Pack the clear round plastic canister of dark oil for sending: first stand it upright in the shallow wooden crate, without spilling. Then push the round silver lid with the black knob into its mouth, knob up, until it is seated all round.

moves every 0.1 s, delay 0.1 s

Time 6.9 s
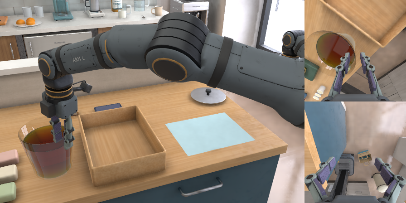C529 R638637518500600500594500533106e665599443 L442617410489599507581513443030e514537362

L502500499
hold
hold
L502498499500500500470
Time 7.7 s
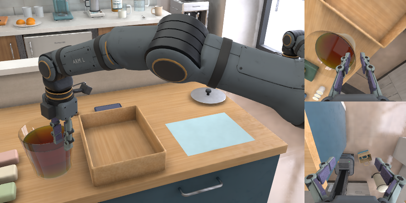C529 R638637518500600500594500533106e665599443 L441618410489599507581513443029e514538363

hold
hold
L502498499500500500500
hold
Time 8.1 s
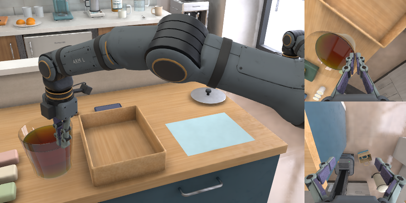C529 R638637518500600500594500533106e665599443 L442618410489599507581513443005e514538363

hold
hold
L502498498
L502497498
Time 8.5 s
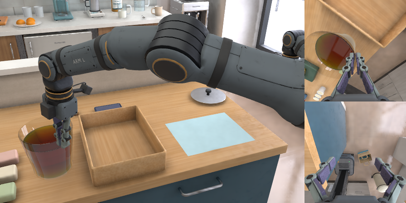C529 R638637518500600500594500533106e665599443 L441618410489599507581513442005e514538363

L502496497
L503495497
L503493498
L503492498
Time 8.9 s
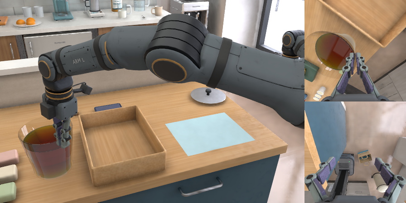C529 R638637518500600500594500533106e665599443 L441618410489599507581513442005e514538362

L503490498
L503489498
L503488498
L503489499
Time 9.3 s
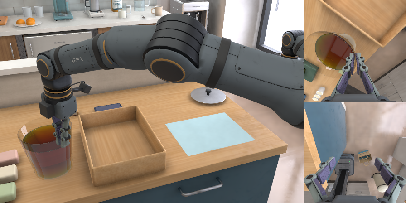C529 R637637518500600500594500534106e665599443 L441617410491599507581511443005e514537363

L503490500
L502490500
hold
L501492500
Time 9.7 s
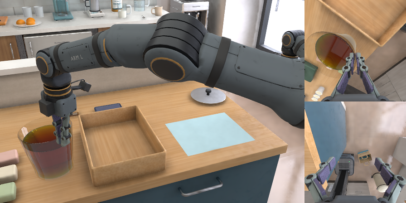C529 R637637518500600500594500534106e665599443 L442616409492600506581510443005e514537363

hold
hold
hold
hold
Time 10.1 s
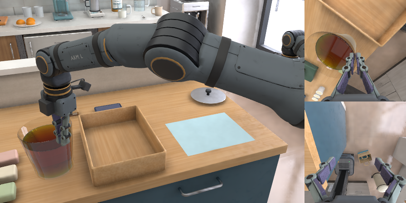C529 R638637518500600500594500533106e665599443 L442616410492600506581510443005e514537363

L502492500
L502491499502500504500
L502489499
L502483499503500505500
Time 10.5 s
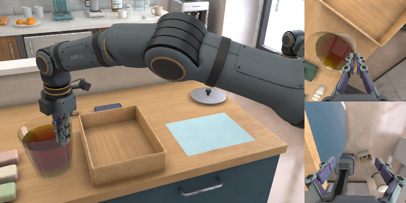C529 R638637518500600500594500533106e665599443 L442615410491599506581510443005e514537363

L502482499504500505500
L501482500504500505500
L501485499504500504500
L501486499504500504500
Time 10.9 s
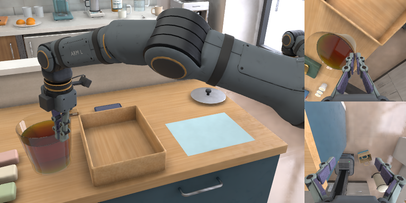C529 R638637518500600500594500533106e665599443 L442612410488599507581514443005e514534359

L501487500504500505500
L502487500503500505500
L502487500503501505500
L502488499
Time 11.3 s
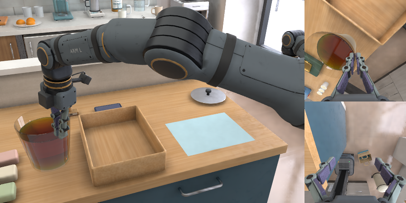C529 R637637518500600500594500533106e665599443 L441610410486599510581517443005e514533357

L502489500
hold
hold
hold
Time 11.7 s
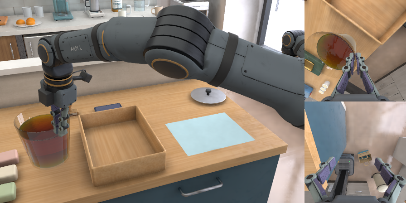C529 R638637518500600500594500533106e665599443 L441608410485598510580518443005e514533355

hold
hold
hold
L502492500
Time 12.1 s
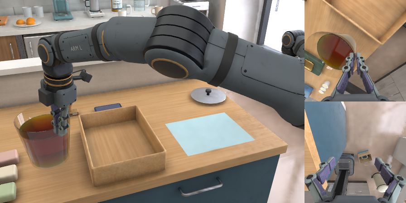C529 R637637518500600500594500533106e665599443 L441608410485598510580518443005e514533355

hold
L501492500
L501493499502499504500
hold
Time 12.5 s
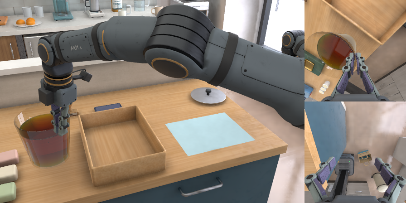C529 R637637518500600500594500533106e665599443 L441608410486598510580518443005e514533356

L502493499
hold
L503492499
L502491499
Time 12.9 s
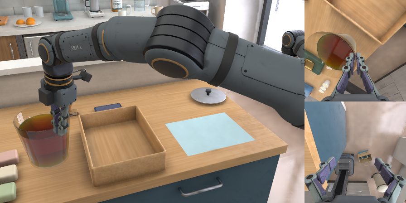C529 R637637518500600500594500533106e665599443 L441608410485598510580518443005e514532355

L502489499
L502487500
L502485500502500503500
L503484500
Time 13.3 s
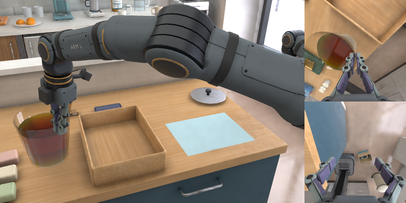C529 R637637518500600500594500533106e665599443 L441607410485598510580518443005e514532355

L503482500502500502500
L503481500
L502480500501500502500
L503479500
